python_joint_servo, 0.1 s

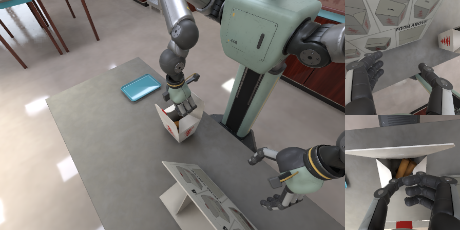R joints 124 4 -118 90 -65 40 85, 500 10 995, -12 0 -99, 0 100 0, 0, tips 0 -1 144, 23 10 109, 0 13 111, -23 10 109. L joints -20 130 17 103 -51 42 -156, 528 376 1065, 15 -28 -95, -37 -91 21, 80, tips 0 46 146, 23 -52 148, 0 -52 148, -23 -52 148. Torso joints 677. Base. Camera 789 358 1531, -36 -50 -79, -78 62 -4
right.servo_j([2.166, 0.073, -2.059, 1.577, -1.134, 0.707, 1.488])
right.gripper.move(0.000)
right.move_thumb(0.000, -0.001, 0.144)
right.move_index(0.023, 0.010, 0.109)
right.move_middle(0.000, 0.013, 0.111)
right.move_ring(-0.023, 0.010, 0.109)
left.servo_j([-0.344, 2.263, 0.296, 1.795, -0.890, 0.727, -2.720])
left.gripper.move(0.080)
left.move_thumb(0.000, 0.046, 0.146)
left.move_index(0.023, -0.052, 0.148)
left.move_middle(0.000, -0.052, 0.148)
left.move_ring(-0.023, -0.052, 0.148)
torso.move(0.677)
base.move(0.000, 0.000, 0.000)

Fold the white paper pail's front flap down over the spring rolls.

right.move_thumb(0.000, -0.001, 0.145)
right.move_index(0.023, 0.012, 0.108)
right.move_middle(0.000, 0.013, 0.109)
right.move_ring(-0.023, 0.011, 0.108)
left.gripper.move(0.097)
left.move_thumb(0.000, 0.059, 0.144)
left.move_index(0.023, -0.058, 0.147)
left.move_middle(0.000, -0.058, 0.147)
left.move_ring(-0.023, -0.058, 0.147)
